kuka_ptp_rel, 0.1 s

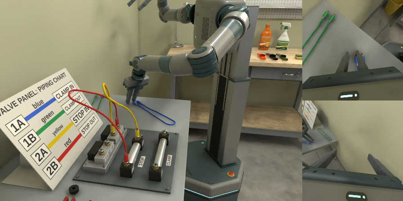R joints 7 81 51 138 -83 94 24, 422 -436 483, 76 14 -64, 30 -94 16, 128. L joints 70 41 -91 107 -108 56 -1, 591 103 22, 15 -39 -91, -93 -37 0, 28. Torso joints 787. Base. Camera 839 1251 549, -28 -87 -41, -95 30 0

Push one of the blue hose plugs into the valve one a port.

L: PTP_REL {A1 0.07, A2 -0.13, A3 0.13, A4 -0.74, A5 0.53, A6 -0.01, A7 -0.77}
